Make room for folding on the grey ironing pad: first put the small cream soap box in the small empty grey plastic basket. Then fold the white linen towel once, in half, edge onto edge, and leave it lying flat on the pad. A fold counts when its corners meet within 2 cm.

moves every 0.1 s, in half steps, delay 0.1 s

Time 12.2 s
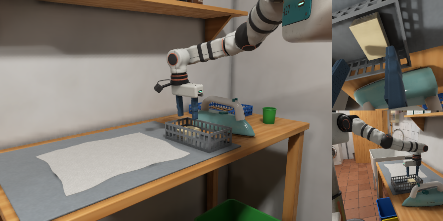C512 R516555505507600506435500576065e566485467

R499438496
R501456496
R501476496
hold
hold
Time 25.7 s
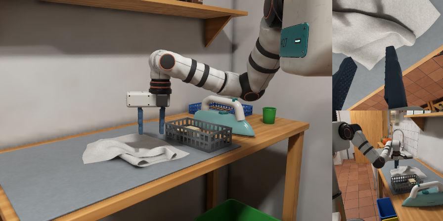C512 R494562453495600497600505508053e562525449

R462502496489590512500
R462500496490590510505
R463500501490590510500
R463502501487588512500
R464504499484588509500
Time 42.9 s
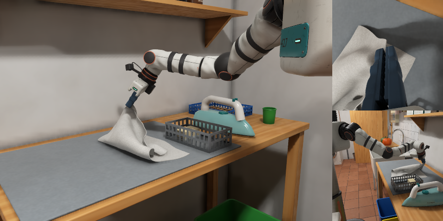C512 R465552510443581516521495598002e549511457

R524554523502514502500
R519558518502512502500
R514560513502508500500
R511558506502506500500
R507550504502506500500
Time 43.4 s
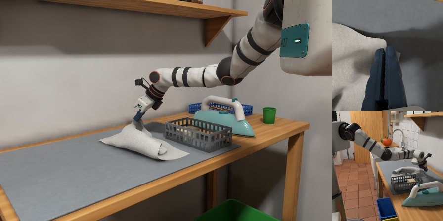C512 R471568517444579524532494595002e549514455

R504538501502504500500
R503524496
hold
R501500496
hold
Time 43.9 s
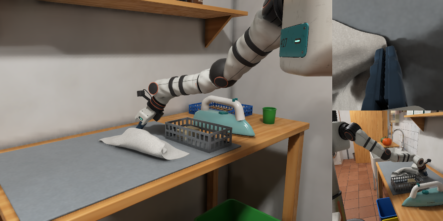C512 R471577518444579526534493594002e544515452

hold
hold
R503498496500502500522
hold
hold
hold
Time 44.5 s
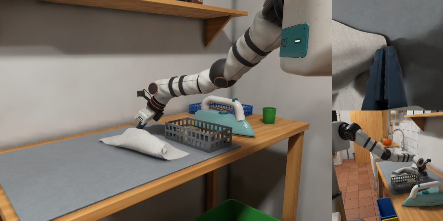C512 R472577518445579527535493593013e544515452

hold
hold
R502494498502498500508
R509476504504494499500
R515460507507490497504
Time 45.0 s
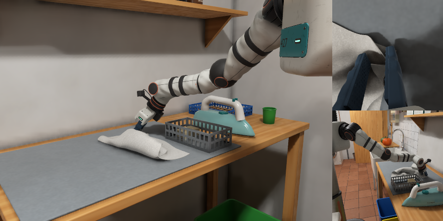C512 R472577518444579527535493594032e544515452

R514452501511484494500
R509450494514480493503
R506458489513480495500
R504468489511484494500
R502476492509488496500
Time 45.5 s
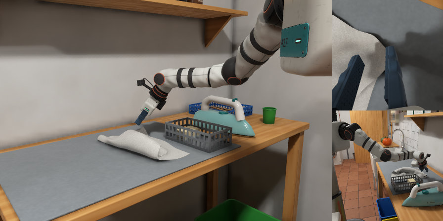C512 R474565519444579527520481596039e555514457

R501482494507492497500
R501490496502496498500
R501496496500498500500
R501498496
hold
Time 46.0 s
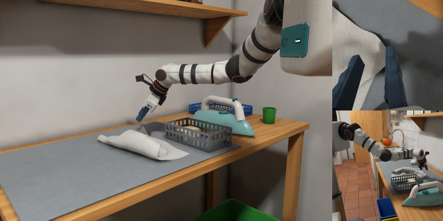C512 R474561518444579527513476596039e557512459

R503498496502496498500
R507500485508482491500
R510502469515464485500
R515504454523444478500
R521506445528430471500
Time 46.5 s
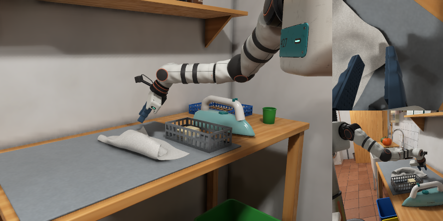C512 R476562513446581522491468594039e561511460

R524506442529424467500
R522506439531420465500
R522508439532420464500
R524508440532420464500
R524508440529418467500
